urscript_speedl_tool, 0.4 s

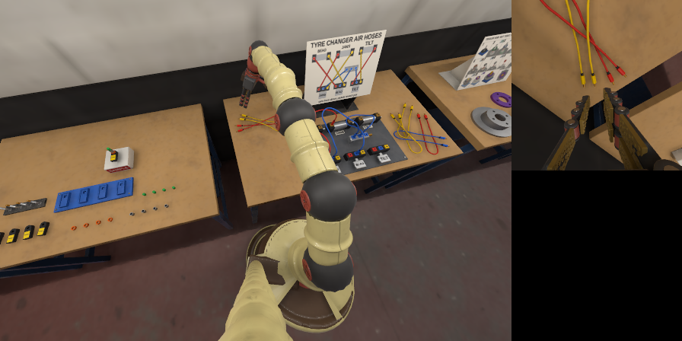R -58 703 738, -26 96 3, -34 -6 -94, 25. Base. Camera 863, 0 91 41, 100 0 0

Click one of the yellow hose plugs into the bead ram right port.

speedl(in_tool([0.007, -0.016, 0.125, 0.02, 0.17, -0.26]), a=5)
rq_move(208)
set_base([0.000, 0.000, 0.000])
